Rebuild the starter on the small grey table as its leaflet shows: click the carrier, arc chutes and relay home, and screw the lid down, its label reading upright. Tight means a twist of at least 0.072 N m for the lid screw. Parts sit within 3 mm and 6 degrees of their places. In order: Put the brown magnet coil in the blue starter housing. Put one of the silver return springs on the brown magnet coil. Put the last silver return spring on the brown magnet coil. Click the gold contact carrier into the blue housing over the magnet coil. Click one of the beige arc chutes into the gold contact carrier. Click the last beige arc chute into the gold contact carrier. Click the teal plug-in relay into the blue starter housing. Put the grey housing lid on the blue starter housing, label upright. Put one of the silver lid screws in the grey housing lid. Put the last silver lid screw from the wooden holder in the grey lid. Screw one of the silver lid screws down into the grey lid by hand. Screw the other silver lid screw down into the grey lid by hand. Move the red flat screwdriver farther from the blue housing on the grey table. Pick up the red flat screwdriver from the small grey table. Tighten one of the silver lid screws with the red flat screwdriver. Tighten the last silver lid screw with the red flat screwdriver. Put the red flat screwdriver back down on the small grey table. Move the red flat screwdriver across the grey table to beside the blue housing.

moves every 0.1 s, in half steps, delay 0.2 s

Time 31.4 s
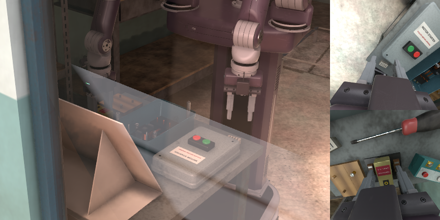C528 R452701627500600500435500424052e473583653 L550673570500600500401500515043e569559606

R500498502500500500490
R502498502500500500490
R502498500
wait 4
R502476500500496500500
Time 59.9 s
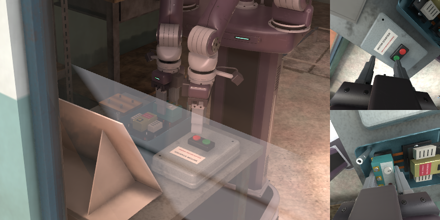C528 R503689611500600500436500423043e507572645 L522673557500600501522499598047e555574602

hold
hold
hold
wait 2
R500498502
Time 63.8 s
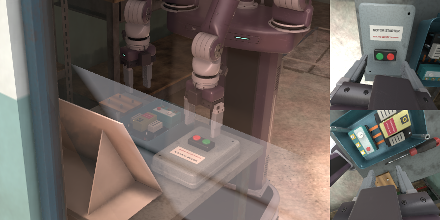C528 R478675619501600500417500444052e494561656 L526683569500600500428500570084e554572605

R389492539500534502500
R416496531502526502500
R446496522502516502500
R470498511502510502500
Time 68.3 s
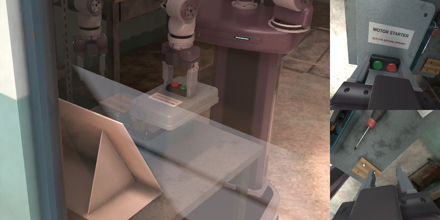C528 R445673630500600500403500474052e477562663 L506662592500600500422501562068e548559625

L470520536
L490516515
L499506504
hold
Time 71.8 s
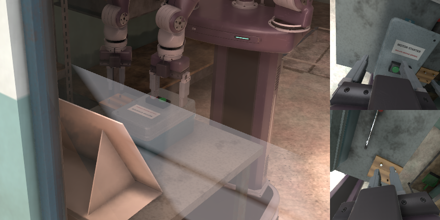C528 R466689640500600500400500508024e482569660 L506671582499600501412499547080e547569614

R504518503 L553506397498472500500
L541504417498478500500
L529504442498486500500
L518500464498492500500
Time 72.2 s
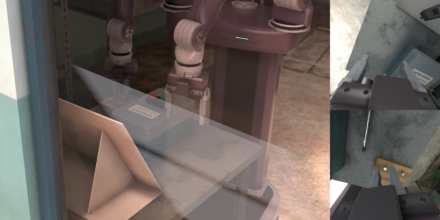C528 R467696640500600500401500515024e480572658 L515672562499600501405499531080e552574605

L509500481498496500500
L503500492498498500500
hold
hold
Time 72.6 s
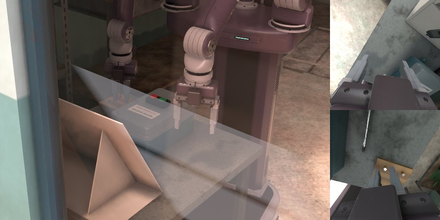C528 R467696640500600500401500515024e480573658 L519673553500600500403500524080e554578600

R502498500500502500500
hold
hold
R500516502
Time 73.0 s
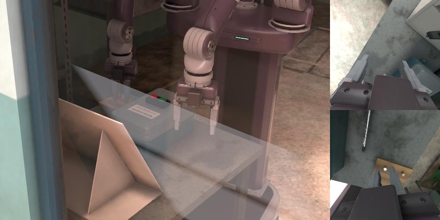C528 R467696640500600500401500516024e480573658 L519673552500600500403500524080e554578600

R500532502
R502526502
R502510500
hold
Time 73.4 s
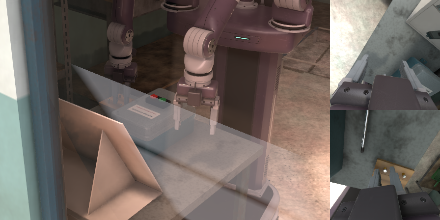C528 R467700640500600501401500516024e479576656 L519673553500600500403500524080e554578600

hold
R500498502500500500476
hold
hold
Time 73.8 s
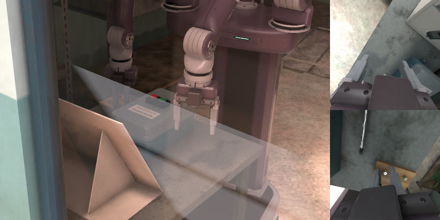C528 R467701640500600500401500516024e479577656 L519673553500600500403500524080e554578600

hold
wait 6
R500482500
R502466500
R502448500
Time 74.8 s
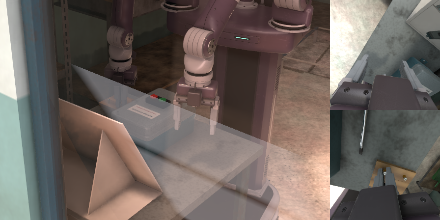C528 R467701640500600501401500516008e479577656 L519673552500600500403500524080e554578600

R509444497
R527434486
R547426473 L502498500
R569430458
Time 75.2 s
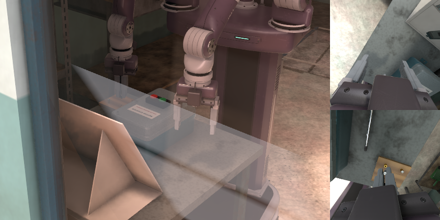C528 R468691640500600500401500516008e482569659 L519673553500600500403500524080e554578600

R585440449
R594450442
R598458441
R601468439
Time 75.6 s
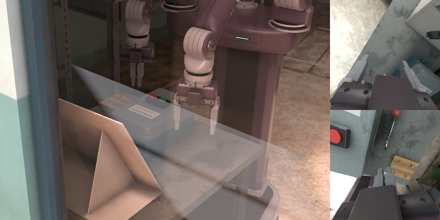C528 R484676629499600501401499516008e497558660 L520673552500600500403500524080e554578600

R603476437
R601486439
R598494441
R585510451
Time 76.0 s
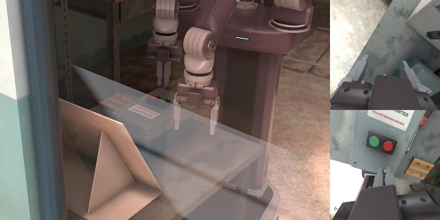C528 R502671617499600501401499516008e507556657 L520673552500600500403500524080e554578600

R566522464
R538524480
R513518492
R502510500
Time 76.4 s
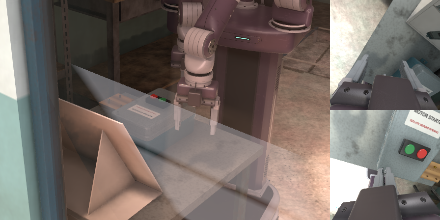C528 R518674608499600501401499516008e516561651 L520673552500600500403500524080e554578600

hold
hold
hold
R501504508
R500510514
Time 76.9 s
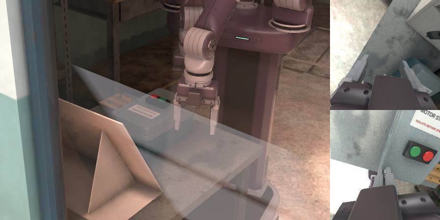C528 R518676607500600500401500516008e516563649 L520673552500600500403500524080e554578600

R500512514
R501508506
R500508502
R500506500
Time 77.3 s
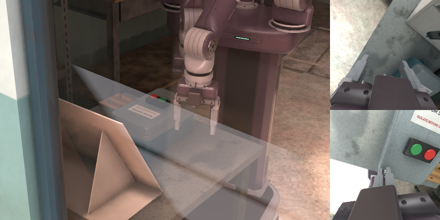C528 R518677609500600500401500516008e516563649 L520673552500600500403500524080e554578600

hold
R500500502
hold
hold
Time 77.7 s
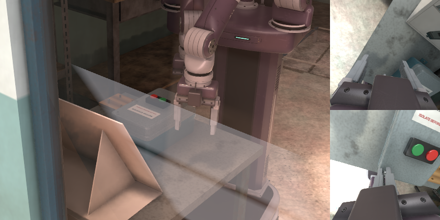C528 R518679609500600501401500516008e516564648 L520673552500600500403500524080e554578600

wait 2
R499498504
hold
R502498502
R502498500
R500498500
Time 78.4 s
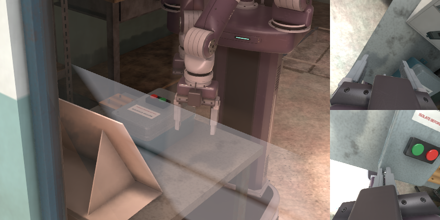C528 R518679609500600500401500516008e516564648 L520673552500600500403500524080e554578600

R498498502
R497498504
R499500506
R499500504
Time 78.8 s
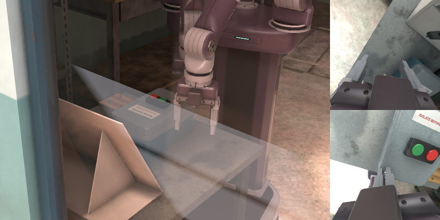C528 R518679609500600501401500516008e516564648 L520673552500600500403500524080e554578600

R500500502
R500502502
R498504502
hold
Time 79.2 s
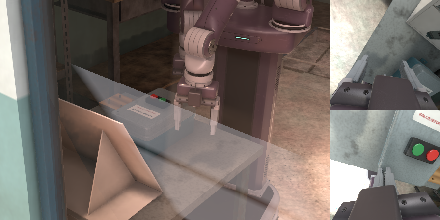C528 R518679609500600501401500516008e516564648 L520673552500600500403500524080e554578600

hold
hold
R498500502500500500514
R498500502500500500507
hold
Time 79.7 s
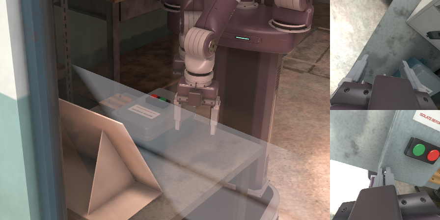C528 R518679609500600500401500516008e516564648 L520673552500600500403500524080e554578600

hold
hold
hold
hold
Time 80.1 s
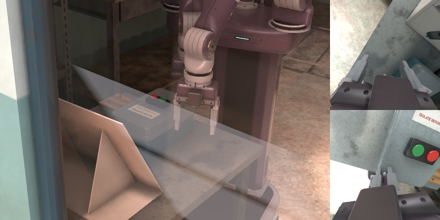C528 R518680609500600501401500516015e516564648 L519673552500600500403500524080e554578600

R500478502
R495460507498496500505
R468462525498478500500
R438478545500456500500
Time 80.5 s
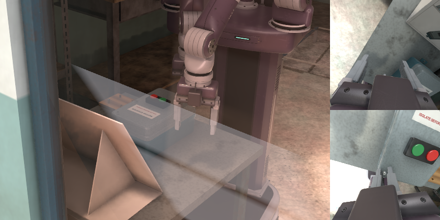C528 R518678609500600501401500516015e516564648 L520673552500600500403500524080e554578600

R414496559502444502500
R401508565502438502500
R396518567502434502500
R398522569500434502503
